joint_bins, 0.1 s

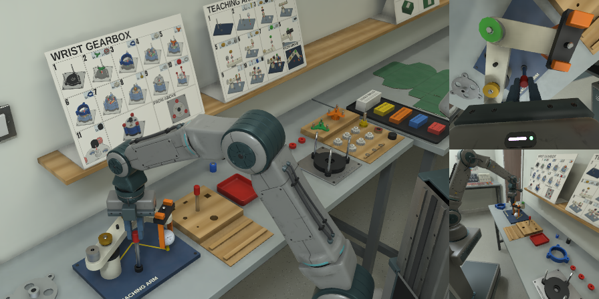R joints 36 27 -8 94 5 60 58, 451 -350 134, 1 1 -100, -97 25 0, 16. Torso joints 430. Base. Camera 473 632 989, -21 -82 -54, -97 25 0

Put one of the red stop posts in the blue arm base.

128 128 128 129 128 128 128 0 128 128 128 128
